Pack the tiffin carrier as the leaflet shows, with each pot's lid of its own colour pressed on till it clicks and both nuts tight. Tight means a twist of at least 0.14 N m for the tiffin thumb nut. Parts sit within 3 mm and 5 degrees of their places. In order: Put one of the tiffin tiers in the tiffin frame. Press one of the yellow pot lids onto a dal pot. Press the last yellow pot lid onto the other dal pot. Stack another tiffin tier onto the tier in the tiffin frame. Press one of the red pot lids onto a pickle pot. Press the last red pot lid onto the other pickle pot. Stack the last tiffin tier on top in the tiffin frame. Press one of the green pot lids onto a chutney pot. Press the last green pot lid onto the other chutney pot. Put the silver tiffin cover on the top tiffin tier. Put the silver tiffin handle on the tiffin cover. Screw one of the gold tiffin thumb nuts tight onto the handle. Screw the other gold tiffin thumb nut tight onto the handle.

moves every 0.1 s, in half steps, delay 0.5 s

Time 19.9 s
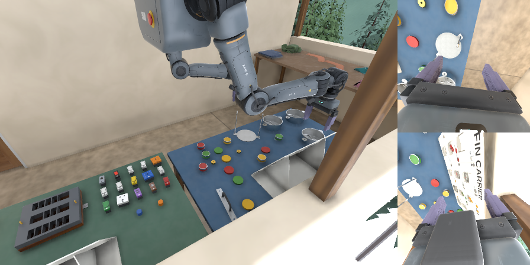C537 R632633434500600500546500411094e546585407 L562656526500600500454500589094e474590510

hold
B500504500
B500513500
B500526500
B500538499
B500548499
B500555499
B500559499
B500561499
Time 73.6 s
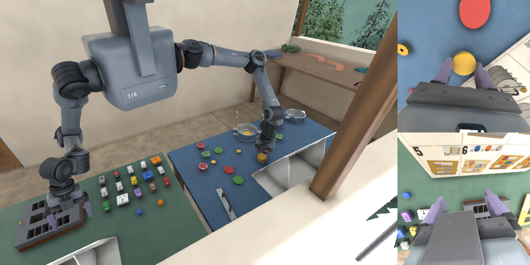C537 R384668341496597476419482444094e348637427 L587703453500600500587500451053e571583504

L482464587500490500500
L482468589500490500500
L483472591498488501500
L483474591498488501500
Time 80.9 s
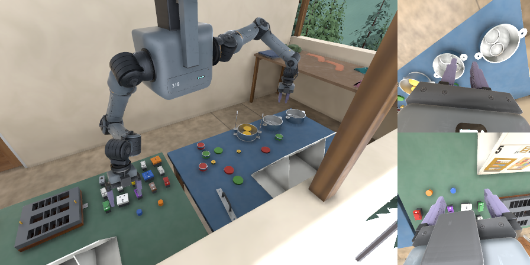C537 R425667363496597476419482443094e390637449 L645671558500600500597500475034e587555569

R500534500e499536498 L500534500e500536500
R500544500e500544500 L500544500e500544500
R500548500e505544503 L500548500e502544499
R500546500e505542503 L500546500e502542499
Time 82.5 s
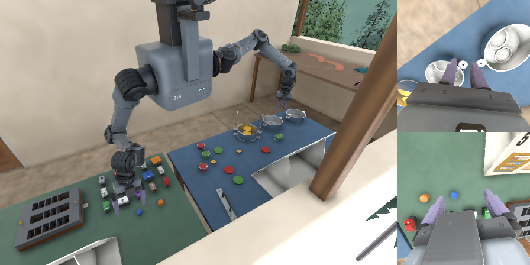C537 R426682363496597476419482443094e390652449 L645686558500600500597500475034e587570569

L576514548500584500500
L562512539499568498500
L544510526500542497500
L526506517502522499500
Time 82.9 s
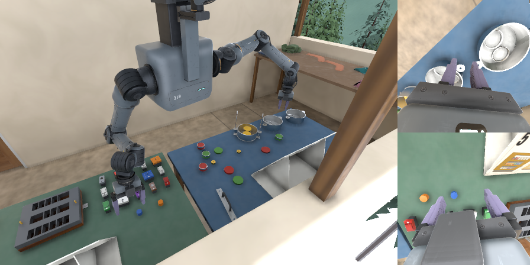C537 R426682363496597476419482443094e390652449 L653687563500600500588500453034e594574563

hold
hold
L501500502
hold
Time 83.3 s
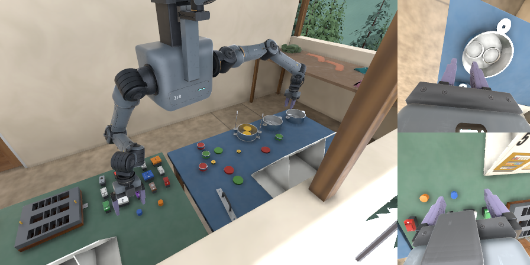C537 R426682363496597476419482443094e390652449 L666690571499600499553500415034e602583553

hold
L498508501
L497518503
L497534500
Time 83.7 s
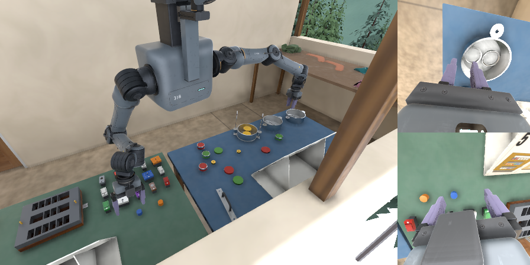C537 R426682363496597476419482443094e390652449 L670691573500600499545500410034e604588549

L499546498
L499546498
L498538501
L501526502
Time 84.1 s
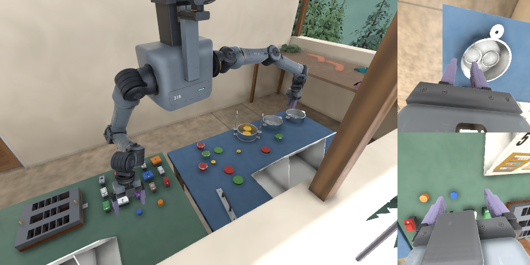C537 R426682363496597476419482443094e390652449 L670692574500600500545500411034e604589548

L503516500
hold
L500502500
hold
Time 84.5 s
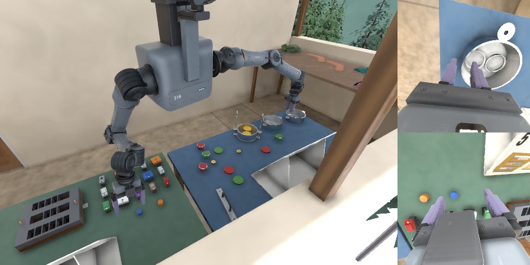C537 R426682363496597476419482444094e390652449 L669700573500600500545500411034e605594546

L500500500502500499466
L500500500
hold
hold
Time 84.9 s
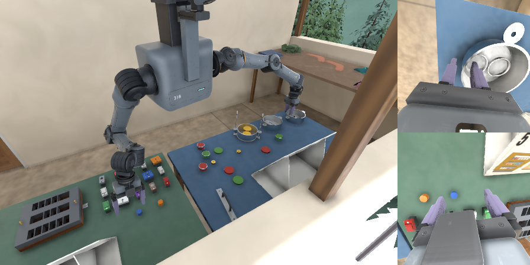C537 R426682363496597476419482443094e390652449 L669704573500600500545500411034e605598544

hold
hold
hold
hold
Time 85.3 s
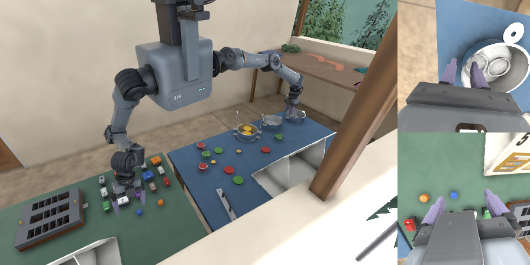C537 R426682363496597476419482443094e390652449 L669704574500600500545500411028e605597544

L500480500
L500456500
L503428500
L501414502
L500428500
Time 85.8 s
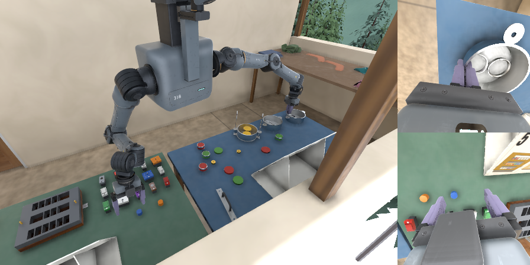C537 R426682363496597476419482443094e390652449 L669704574500600500545500411007e605597544

L499454498
L499478498
hold
hold
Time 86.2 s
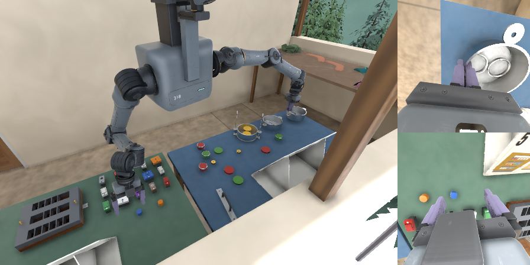C537 R426682363496597476419482443094e390652449 L670693574501600501545500411007e603586550

hold
R500494500 L500494500
R500482500e500484500 L500482500e502486499
R500470500e503468503 L502468499e502472496
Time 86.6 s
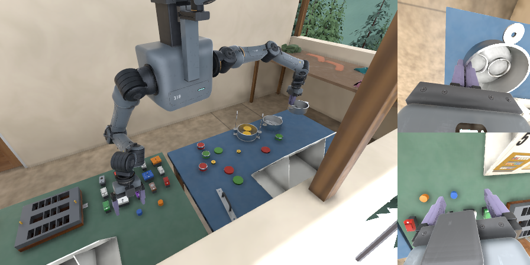C537 R426682363496597476419482443094e390652449 L669684574500600501545500411007e603583552

R503468500e503464503 L503466497e502466496
R503478500e501476502 L500476500e502476499
Le500490503
hold
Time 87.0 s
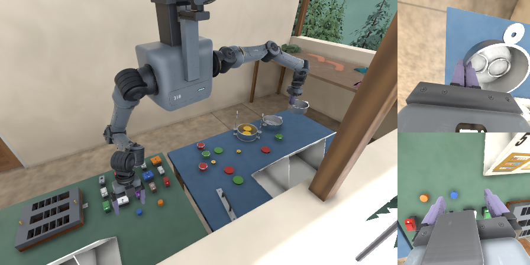C537 R426681363496597476419482443094e390652448 L669683574500600501545501411007e602583552

hold
hold
hold
B499499499
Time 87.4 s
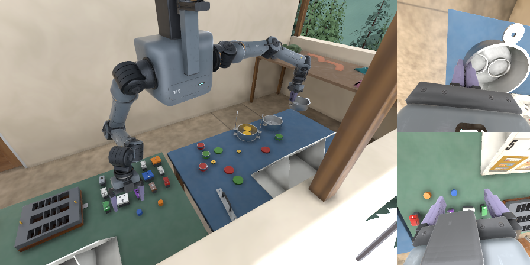C537 R426675363496597476419482443094e390645449 L669677574500600501545500411007e603577551

B493497494
B484495485
R495500504 B474493475
B464491466
B456489458
B449487452
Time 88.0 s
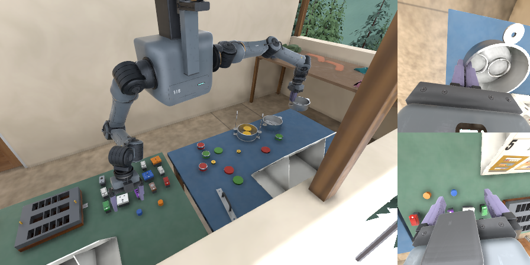C537 R425675363496597476419482444094e389645450 L669677573500600501545500410007e602577551

B443486447
B439485443
B438485441
B437485441
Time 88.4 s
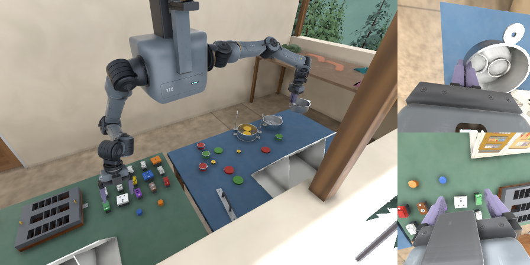C537 R409675374494597476416482449094e380645462 L667677566500600500538500408007e599577549

B438485442
B440485444
B445486448
B451488453
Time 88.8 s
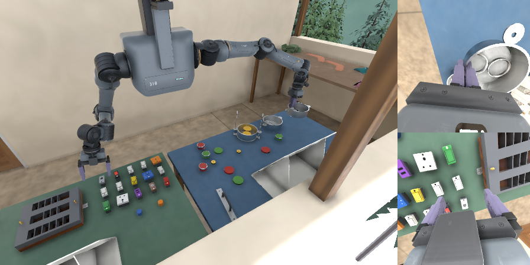C537 R374675403490597477408482464094e360645495 L660678551500600500523500403007e590577545

B458490460
B466491468
B476493476
B486496485
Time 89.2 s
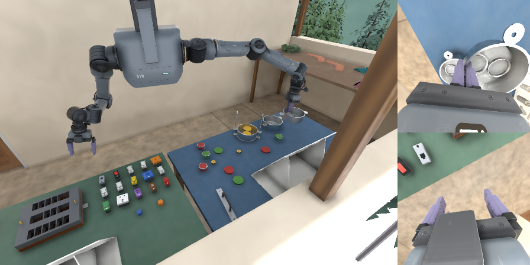C537 R341675443486597479403482481094e344645535 L649678536500600501505501400007e579577543

B495498495
hold
L502498499498500501500
hold
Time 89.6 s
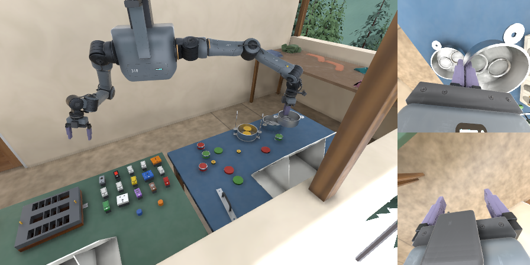C537 R323675474484597481402482493094e338645565 L640678527500600501492501400007e572577542

hold
hold
hold
L490484504
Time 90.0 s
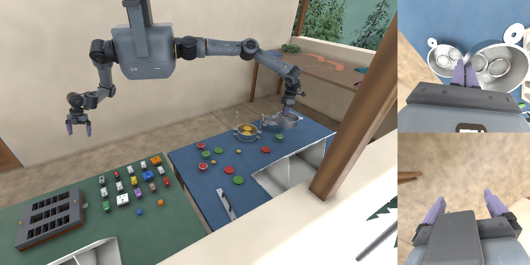C537 R320675479483597482402482496094e337645571 L639677525501600500489500401007e570577542

L478464506500502500500
L464442510
L450426512498504501500
L442418513498506501500
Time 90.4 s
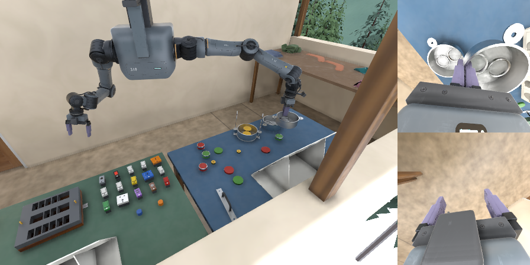C537 R320675479483597482402482496094e337645570 L639678525500600500489500401007e571577542

L438422511498506501500
L429432506498506501500e471444567
L419444504500506503500e468432554
L409458499500506503500e465438549
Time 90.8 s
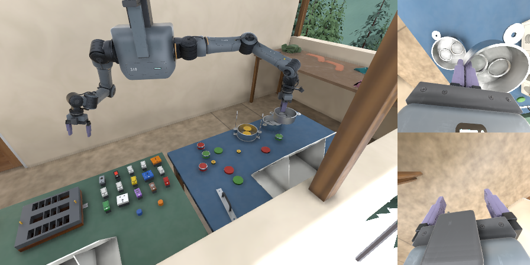C537 R320675479483597482402482496094e337645571 L631666527501600500487500401007e569568558

L403472494498506501500
L403486494498506501500
L405500495500506503500
L412520496500506503500
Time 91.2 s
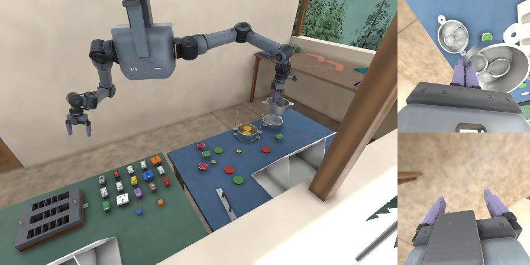C537 R320675479483597482402482496094e336645571 L615650529501600500482500402007e562556574

L425536499
L446536499498502501500e495514515
L467526502498502501500
L484512500
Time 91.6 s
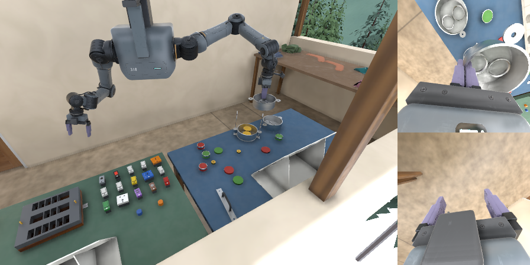C537 R320675479483597482402482496094e336645571 L594647528501600500478501403007e555550584

hold
hold
hold
L500510500
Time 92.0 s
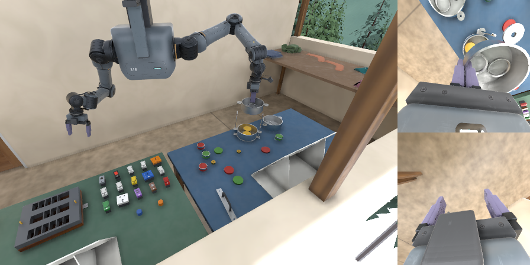C537 R320675479483597482402482496094e336645571 L582653528501600500476500403007e554551587

L501524502
L500538500
L500548500
L502542499
L500530500
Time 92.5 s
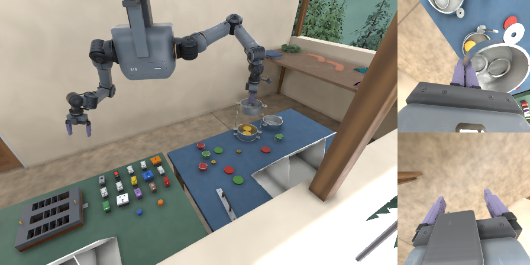C537 R320675479483597482402482496094e336645571 L581654528500600500475500403007e554551588

L500518500
L500512500
L502510499
L502508499
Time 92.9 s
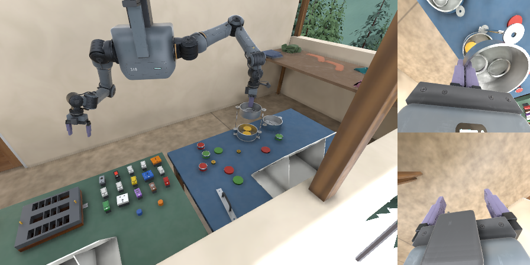C537 R320675479483597482402482496094e336645571 L581664528500600500476500403007e556554584

L500504500
hold
hold
hold
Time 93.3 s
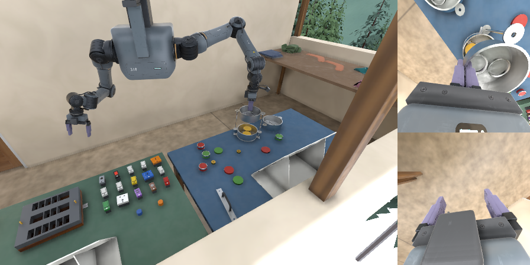C537 R320675479483597482402482496094e336645571 L581668528500600500475500403007e557555583

L500512500
L500524497
L502518499
L503506503498500501500
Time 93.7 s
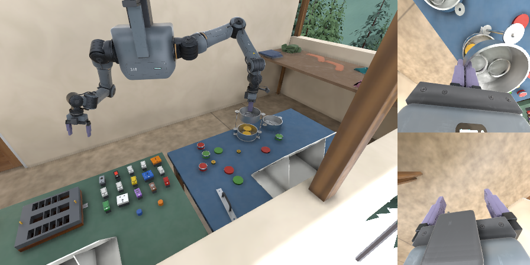C537 R320675479483597482402482496094e336645571 L581669528500600500475500403007e558555583

L500502503
L497502500500500500500e500508503
L499510498
L502520499
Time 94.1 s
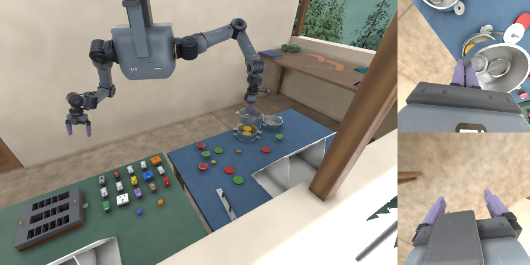C537 R320675479483597482402482496094e336645571 L581673528500600500475500403007e559556582

L500536500
L500550500
L500554500
L500548500
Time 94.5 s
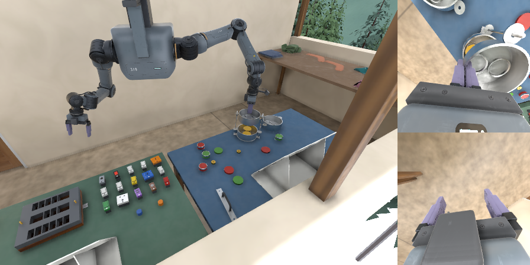C537 R320675479483597482402482496094e337645571 L581674528500600500475500403007e559558581

L500534500
L500522500
L500514500
L500510500
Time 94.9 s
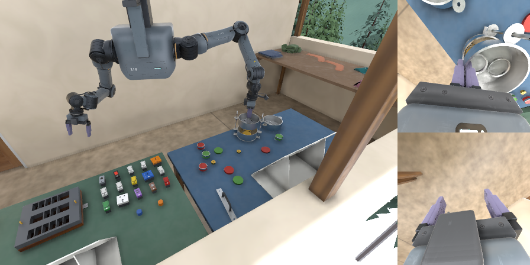C537 R320675479483597482402482496094e337645571 L581683528499600500475500403007e561560578

L500506500
hold
hold
L500500500501500502519
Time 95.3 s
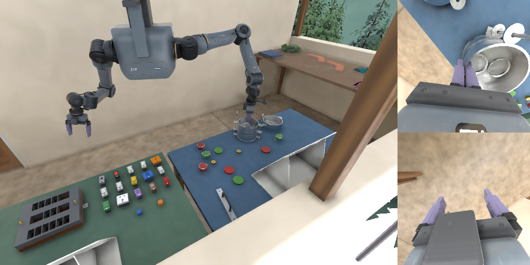C537 R320675479483597482402482496094e336645571 L581691528500600500475500403007e564564573

Le498506507
hold
hold
hold
L500500500500500500500
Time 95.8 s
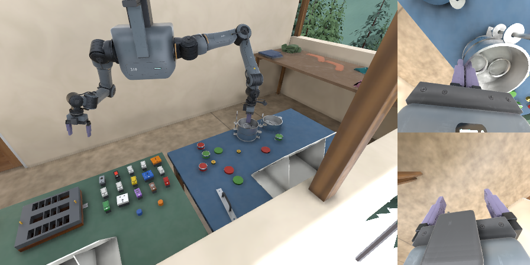C537 R320675479483597482402482496094e337645571 L581691528500600500475500403007e564564572

hold
hold
L500480500
L502456499
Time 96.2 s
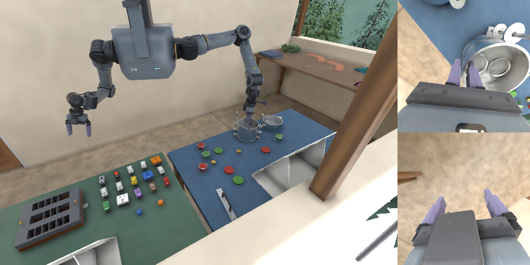C537 R320675479483597482402482496094e336645571 L581691528500600500475500403026e564565573

L499438496500504500500
L497434487500508500500
L494452463500512500500
L489476435500518500540
L485490412500526500540e525524452
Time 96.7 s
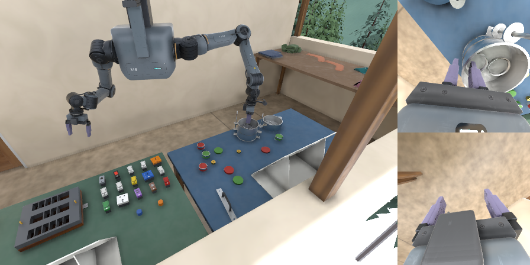C537 R320675479483597482402482496094e336645571 L581690528500600500475500403026e563564574

L489494401500532500540
L497496399500536500540
L508500403500536500540
L522510409500534500532
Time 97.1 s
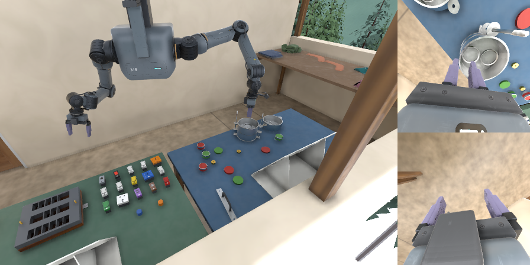C537 R320676479483597482402482496094e336645571 L580676522500600500468500405026e562560575

L534522417500536500500
L548540430500536500500
L558556442500534500500
L557566453499530498500
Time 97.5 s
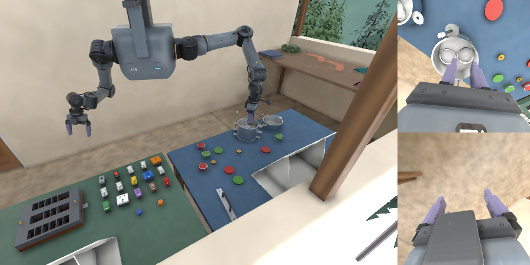C537 R320675479483597482402482496094e336645571 L578675504500600500448500414040e567565564

L552568463499526498500
L542552475499518498500
L527532485499510498500
L516516494500504497500
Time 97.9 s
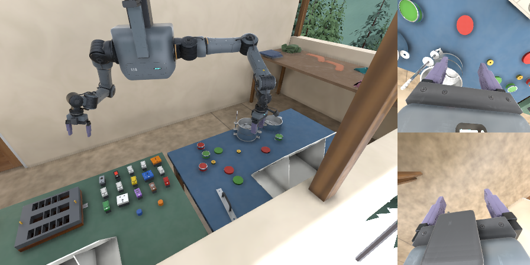C537 R320675479483597482402482496094e336645571 L588682483499600500425499434072e571575541

hold
hold
L498500501500500500500
L500502500
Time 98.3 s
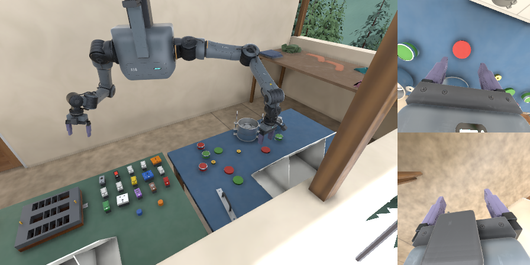C537 R320675479483597482402482496094e336645571 L597694476499600500415499447072e569582531

L501508502
L501518502
L501534502e494510484
L500546500e493518474
L500544497
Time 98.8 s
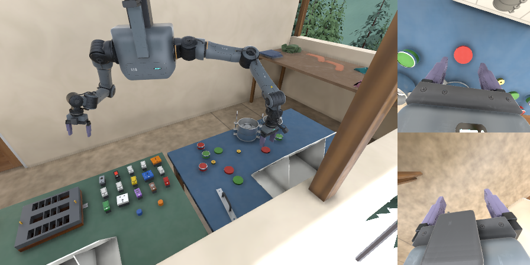C537 R320675479483597482402482496094e336645571 L599696475500600500414500449072e569584529

L500538500
L500526500
L501516502
hold
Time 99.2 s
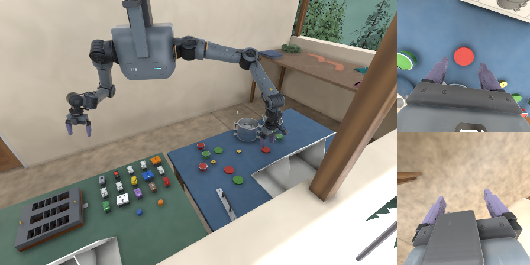C537 R320675479483597482402482496094e336645571 L599702476500600500414500449072e568587525

L500502500
L500500500500500500460
L500500500500500500460
L500500500500500500460
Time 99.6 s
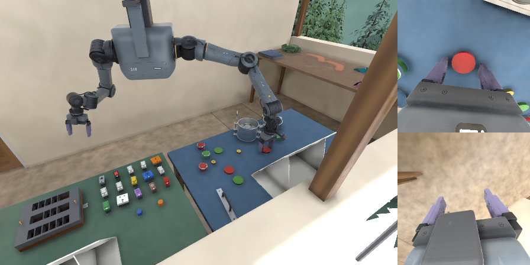C537 R320675479483597482402482496094e336645571 L599709476500600500414500449072e566591522

L500500500
hold
L500500500500500500460
L500500500500500500490
L500500500500500500490
